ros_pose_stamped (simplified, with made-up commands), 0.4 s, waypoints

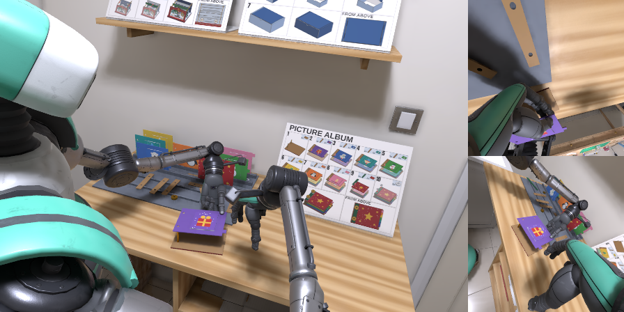R 447 16 167, -1 -2 -100, 13 99 -2, 86, tips 16 -4 124, 24 97 126, 6 97 125, -10 41 66, -21 39 60. L 497 214 66, -34 -94 -7, 5 -9 99, 0, tips 14 -40 124, 23 -51 125, 6 -54 124, -10 -43 56, -22 -41 51. Base. Camera 74 -478 679, 49 75 -45, 86 -51 8
right_pose: {position: {x: 0.4475, y: 0.0159, z: 0.1672}, orientation: {x: -0.066, y: -0.998, z: 0.008, w: 0.005}}
right_gripper: {position: 0.0858}
right_thumb: {thumb_x: 0.0155, thumb_y: -0.0036, thumb_z: 0.1244}
right_index: {index_x: 0.0237, index_y: 0.0969, index_z: 0.1255}
right_middle: {middle_x: 0.0061, middle_y: 0.0975, middle_z: 0.1253}
right_ring: {ring_x: -0.0097, ring_y: 0.0407, ring_z: 0.0657}
right_little: {little_x: -0.0214, little_y: 0.0389, little_z: 0.0596}
left_pose: {position: {x: 0.4973, y: 0.2145, z: 0.0663}, orientation: {x: 0.725, y: -0.101, z: -0.144, w: 0.666}}
left_gripper: {position: 0.0000}
left_thumb: {thumb_x: 0.0139, thumb_y: -0.0403, thumb_z: 0.1237}
left_index: {index_x: 0.0230, index_y: -0.0514, index_z: 0.1251}
left_middle: {middle_x: 0.0060, middle_y: -0.0536, middle_z: 0.1244}
left_ring: {ring_x: -0.0099, ring_y: -0.0431, ring_z: 0.0559}
left_little: {little_x: -0.0217, little_y: -0.0415, little_z: 0.0510}
base: {forward: 0.0000, left: 0.0000, turn_left: 0.000}

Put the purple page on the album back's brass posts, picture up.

right_pose: {position: {x: 0.4473, y: 0.0162, z: 0.1676}, orientation: {x: -0.068, y: -0.998, z: 0.007, w: 0.006}}
right_gripper: {position: 0.0855}
right_thumb: {thumb_x: 0.0155, thumb_y: -0.0035, thumb_z: 0.1244}
right_index: {index_x: 0.0237, index_y: 0.0971, index_z: 0.1255}
right_middle: {middle_x: 0.0060, middle_y: 0.0976, middle_z: 0.1253}
right_ring: {ring_x: -0.0098, ring_y: 0.0409, ring_z: 0.0650}
right_little: {little_x: -0.0209, little_y: 0.0392, little_z: 0.0597}
left_pose: {position: {x: 0.4965, y: 0.2148, z: 0.0634}, orientation: {x: 0.725, y: -0.100, z: -0.144, w: 0.666}}
left_thumb: {thumb_x: 0.0156, thumb_y: -0.0546, thumb_z: 0.1185}
left_index: {index_x: 0.0218, index_y: -0.0445, index_z: 0.1225}
left_middle: {middle_x: 0.0061, middle_y: -0.0476, middle_z: 0.1211}
left_ring: {ring_x: -0.0100, ring_y: -0.0433, ring_z: 0.0556}
left_little: {little_x: -0.0213, little_y: -0.0415, little_z: 0.0510}
